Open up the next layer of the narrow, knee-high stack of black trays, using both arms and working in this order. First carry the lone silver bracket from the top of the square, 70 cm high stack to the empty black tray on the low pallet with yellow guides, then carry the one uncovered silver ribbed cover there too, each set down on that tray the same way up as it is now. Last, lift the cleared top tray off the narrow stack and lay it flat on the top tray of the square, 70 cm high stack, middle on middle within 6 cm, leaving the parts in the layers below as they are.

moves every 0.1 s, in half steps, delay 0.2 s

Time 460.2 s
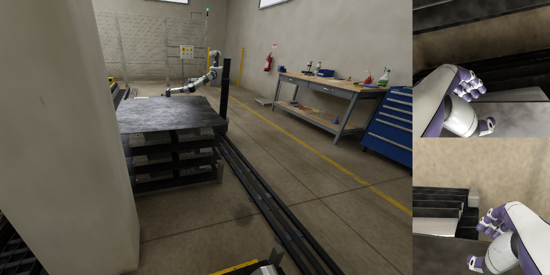C528 R411691999475555420517583553043t515518624i521575626m504576625r487576622l472578609e490628999 L355690849441556558460417539042t515482624i521424625m504424625r488424622l473422609e454624827

hold
R499512498 L498512501
R501524496 L499524502
R500536494 L498538507
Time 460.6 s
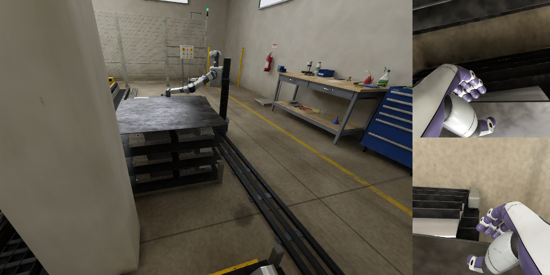C528 R411691999475556421517583553043t515518624i521575626m504576625r487576622l472578609e488626999 L355690849441556558460417539042t515482624i521424625m504424625r488424622l473422609e454624827

R500540494 L498544507500498500500
R498542492 L497546505
R499540490e447462470 L497544505
R498532488e473482479 L497534511
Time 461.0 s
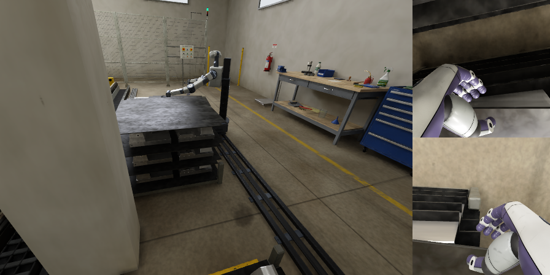C528 R411698999475556421517583553043t515518624i521575626m504576625r487576622l472578609e485626999 L355698850440556558460417538042t515482624i521424625m504424625r488424622l473422609e453626831

R501518481e528538502 L497522518
R506510479 L496510522498498501500
R508504477t500505500i500495500m500495500r500495500l500496500 L495506526t500496500i500505500m500505500r500505500l500504500
R507504469t500509498i500495499m500497499l500495500 L493506531
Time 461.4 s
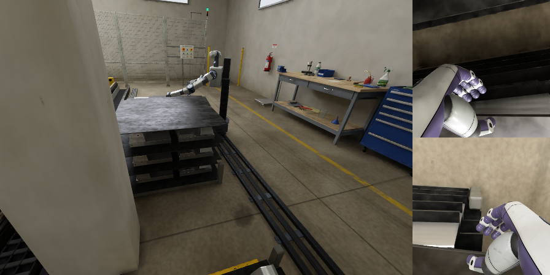C528 R411704999476556421517583553043t515518624i521575626m504576625r487576622l472578609e482625999 L354704852440556558460417538042t515482624i521424625m504424625r488424622l473422609e451628837

R505504463t500504500i500496500m500495500l500497500 L491506534l500504500
R507502467t501510498i500495499m500497499l500498500 L494504535t500497500l500502500
R505502475t500497500i500501500m500501500 L496504528t500490498i499504499m500503499
R504500484t501507498i500496499m500498499 L497502518t500499500i499501500m500501500l499500500
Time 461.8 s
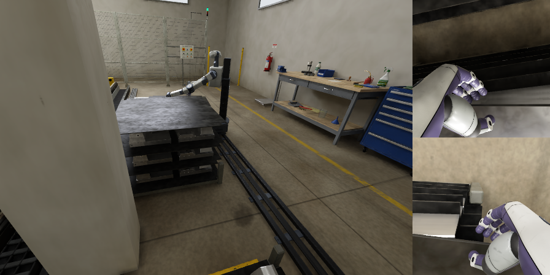C528 R412705999475556421517583554032t515524624i521571625m504572625r487571622l472574609e492635999 L353705859440556557460417539034t515478624i521429625m504429625r488429622l473426609e449628842

Rt499495501i500502500m500500501 Lt500494499i500504499m500502499l499500500
Lt500505501i500498500m500499500l499503500
Rt499500502i500498501m500496501r500495500l499500500 Lt500498501i500503501m500505500r500506500l499501500
Ri500497501m500495500 Li500502501m500504501
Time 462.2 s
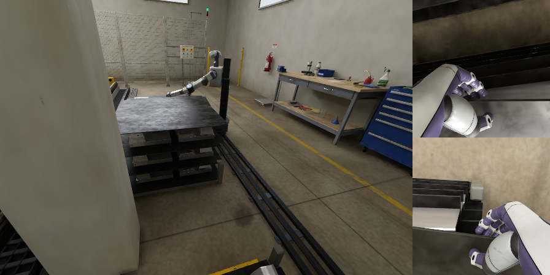C528 R413705999475556421517583553028t515526623i521569625m504571625r487571622l473574609e495638999 L352706861440556557460417539026t515473623i521432625m504431625r488429622l473424609e449629844

Rt500505500m500494499r500495500 Lr500506500
Rt500506500i500495500m500494500r500495500 Lt500496500i500506500m500505500r500506500
Rt500505500i500494500m500495500r500495500 Lt500496500m500506500r500506500
Rt500504500i500494500m500495500r500495500 Lt500496500i500506500m500506500r500506500
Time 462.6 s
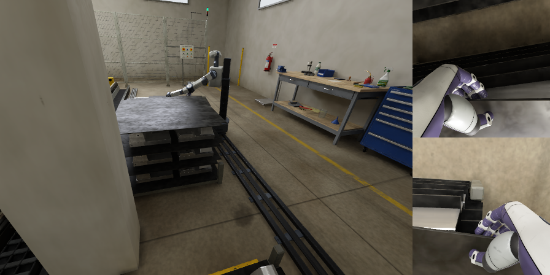C528 R413705999475556421517583553023t515528625i521567626m504565625r487566622l472574609e495638999 L352706861440556557460417539022t515472624i521434625m504435626r488435622l474424609e449629844

Rt500505500i500494500m500495500r500494500 Lt500496500i500506500m500505500r500506500
Rt500505500i500494500m500495500r500494500 Lt499496500i500506500m500506500r500506500
Rt500505500i500494500m500495500r501499500 Lt499496500i500506500m500506500r500506500
Rt500505500i500498500m500499500 Lt500501500i500506500m500506500r500501499
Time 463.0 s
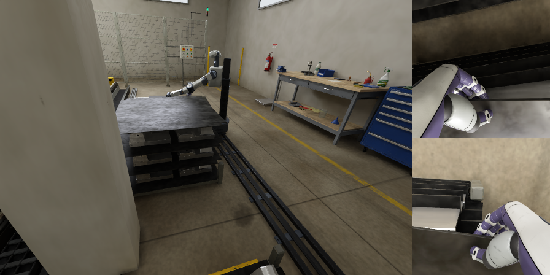C528 R413705999475556421517583553011t515534625i521560626m504559626r487561622l472574609e495638999 L352706861440556557460417539011t516467625i521441626m504442626r488442622l473424609e449629844

Rt501506498i500495498m500498499r501497499l501499500 Lt500498499m500501499r500503499
Rt502519492i499488495m501494497r500495498 Lt501485495i500507497m500503498r500504498
Rt504531485i499481492m501490495r500494498l500498500 Lt503471488i499514493m500506496l499502500
Rt504533482i498480491m501489494r500493497 Lt504463482i498519490m501509495r501506498l500503500
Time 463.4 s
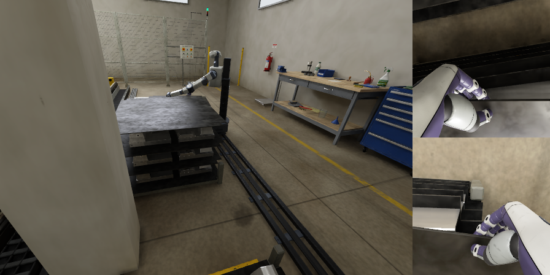C528 R413705999475556421517583553006t515537625i521558626m504558626r488560622l472574609e495638999 L352706861440556557460417539007t515467625i521445627m504446626r487444622l473424609e449629844

Rt504532483i498480491l500498500 Lt504465483i498517491m501509495r501507497l500504500
Rl500497500 Lm501510495
Rm500489495
Ri502479491 Li492517492r500506497
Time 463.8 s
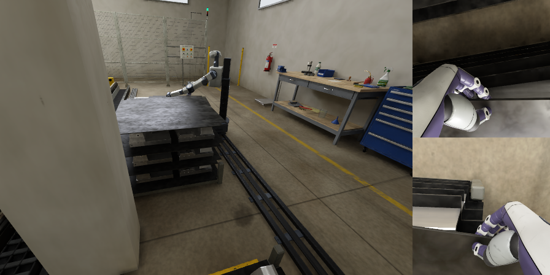C528 R413705999475555420516583553002t515540623i519557625m505557625r487559622l472573609e495638999 L352706861440556557460417539002t516464624i527447625m504446625r488444622l474425609e449629844

R502494501 L499492502
R502484501502502501500 L499484502500498500500
R502472501 L501472504502498501500
R502458501503500503500 L504458505503498503500
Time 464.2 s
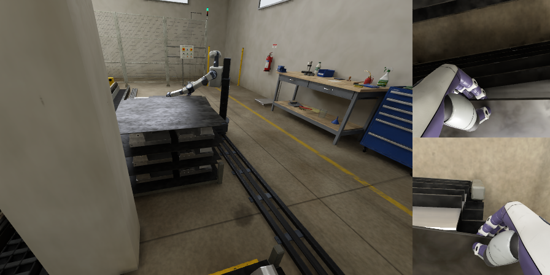C528 R413705999475555420516583553002t514540623i517557625m504557625r487559622l472573609e495638999 L352705861440556557461417539002t515463624i518446625m504446625r487444622l473425609e449629843

R499446502502500508500i502479491m501489495r501494498 L501444504504498505500t505469485m501511494r502508497l501504500
R500444500502502508500 L499438502504498507500t505469484m501511494r502506498l500503501
R501442502502502506500 L502438499
R501448504503502503500i491476489m500489494 L502446499503498503500
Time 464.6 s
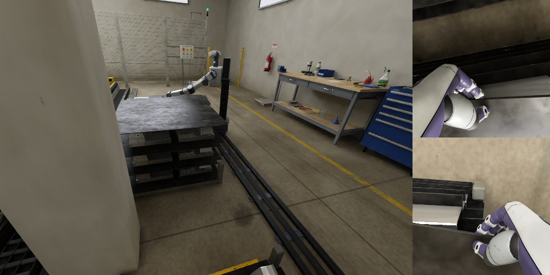C528 R413700999474555421513583554001t517543622i525559626m504558626r487560622l473573609e500639999 L352701861438553558463415539001t515460623i517443626m504444626r487442622l473425609e452630837

R502462501503502503500i489475488l500497500 L502458499503498503500
hold
Rt501526486m501488494r502493497l502497500
Rt503527485i497477490r501493498l501498500
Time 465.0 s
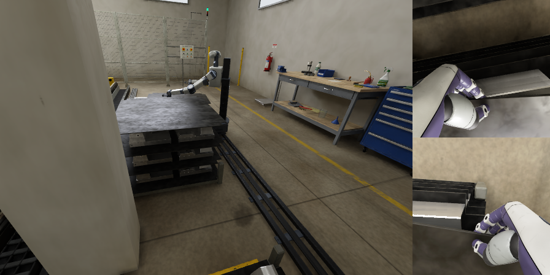C528 R413694999472555421511583554000t517544622i523559626m504558626r487560622l472574609e503639999 L352694861437550559466414537001t515459623i517443626m504443626r488442623l472424609e454628831

hold
Le492490502
R503480503 L503480497e492488500
R503472503e498484501 L503472497e496476495
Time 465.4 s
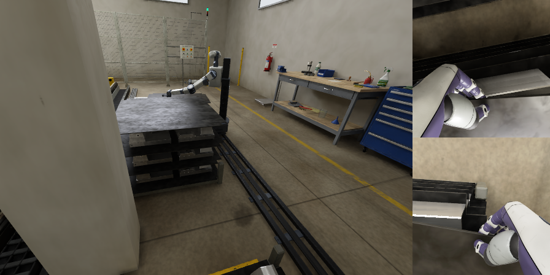C528 R413694999472555421511584554000t514545622i515560626m504559626r487560623l472574609e503639999 L352694862437550559466414537000t515458623i517443626m504443626r488442623l472424609e454628831

R503462503e498474501 L503460497e496466495
R507452502e498464501 L505450496499496498500e499460496
R505444503e501454502 L505442496e499454498
R505434503e501450504 L505434496e499450496
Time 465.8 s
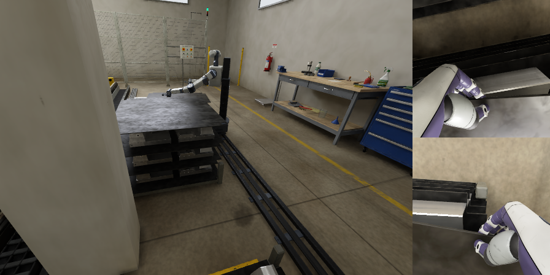C528 R412690999472554421511584554000t514545622i516560626m504559626r487560623l472574609e503636999 L352691862437550559466414537000t514458623i517443626m504443626r488442623l472424609e454625831

R505434503e500450506 L505434496e500450494
R505438503e499452504 L505436496e499450496
R505444503e499452502 L505444496e499452498
R505444503e499454502 L505444496e499452498
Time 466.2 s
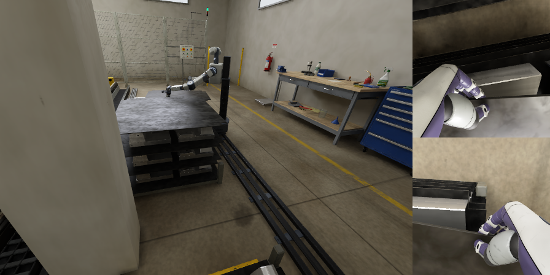C528 R412679999471555421511584554000t514545622i516560626m504559626r487560623l472574609e503628999 L352680862436550559466414537000t514458623i517443626m504443626r488442623l473424609e454616830

R505446503e499454502 L505446496e499454498
R505444503e499454502 L505444496e499454498
R507446502e499454502 L507446496e499454498
R505444503e499454502 L505444496e500454500
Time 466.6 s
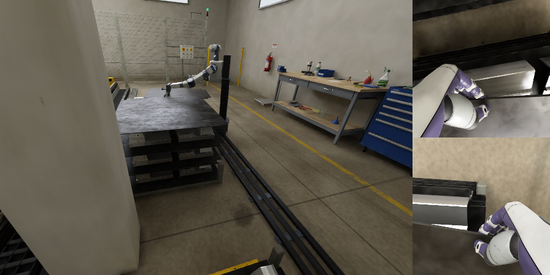C528 R412671999472555421511584554000t514545622i516560626m504559626r487560623l472574609e503619999 L352672862436550559466414537000t514458623i517443626m504443626r488442623l473424609e454607830

R507444502e499454502 L505442496e499454498
R505444503e499454502 L505444496e498454499
R507446502e499454502 L505444496e499452498
R507444502e499454502 L507444496e499452498
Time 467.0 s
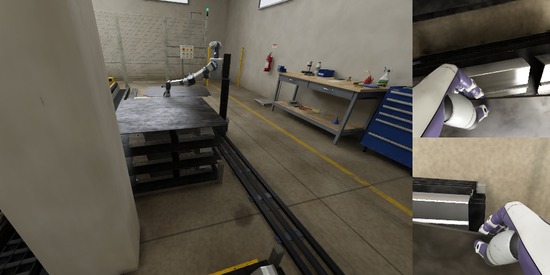C528 R412662999472555421511584554000t514545622i516560626m504559626r487560623l472574609e503610999 L352663862436550559466414537000t514458622i517443626m504443626r488442623l473424609e454599830

R507446502e499454502 L507444496e499452498
R505444503e499452502 L507444496e499454498
R507444502e499454502 L506444498e498454501
R505442503e499454502 L506444498e498452501
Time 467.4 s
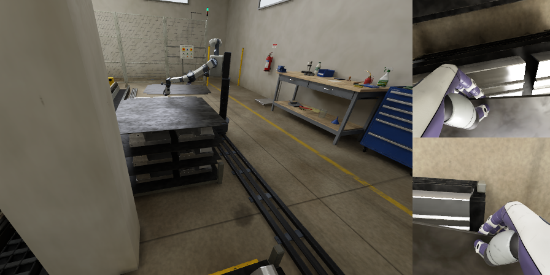C528 R412654999471554421511584554000t514545622i516560626m504559626r487560623l472574609e503601999 L352654862436550559466414537000t514458623i517443626m504443626r488442623l473424609e454590830

R507442502e499452502 L506442498501498498500e498452499
R507444502e499454502 L507442496e499452498
R507444502e499454502 L507442496e499452498
R507444502e499452502 L507444496e499452498
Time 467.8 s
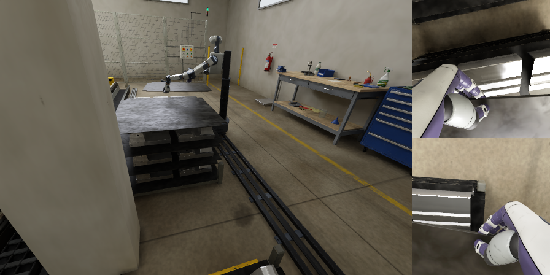C528 R412645999472555421511584554000t514545622i516560626m504559626r487560623l472574609e503593999 L352645862437550559466414537000t514458622i517443626m504443626r488442623l473424609e454581830

R507446502e499452502 L507446496e498454501
R507452502e498454501 L506452498e499456502
R507460502e498460499 L506460498e499462502
R505470503e495478497 L507470496e496476507
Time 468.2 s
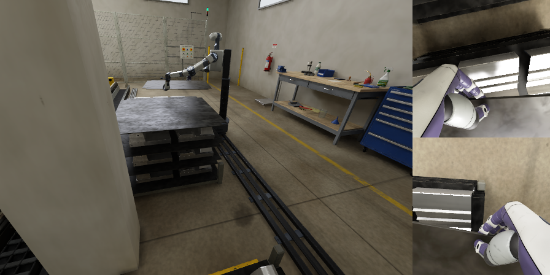C528 R412636999472555421511584554000t514545622i516560626m504559626r487560623l472574609e503584999 L352637862437550559466414537000t514458623i517443626m504443626r488442623l473424609e454572830

Re497490497 Le497492503
R507486502
hold
hold
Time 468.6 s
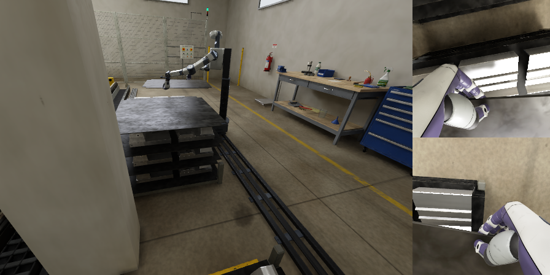C528 R412634999472555421511584554000t514545622i516560626m504559626r487560623l472574609e503579999 L352634862437550559466414537000t514458623i517443626m504443626r488442623l473424609e454568832

hold
hold
B499502500
B497505500
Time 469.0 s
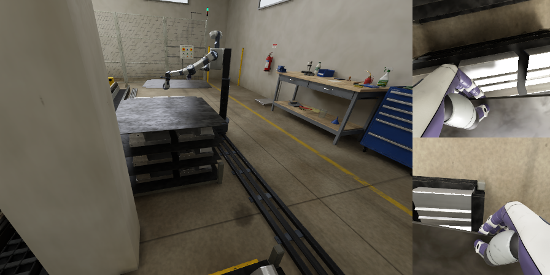C528 R412634999472555421511584554000t514545622i516560626m504559626r487560623l472574609e503579999 L352634862437550559466414537000t514458622i517443626m504443626r488442623l473424609e454568832

B495510501
R508484500504500499500 B493515502
L506486494 B490519502
B487523502
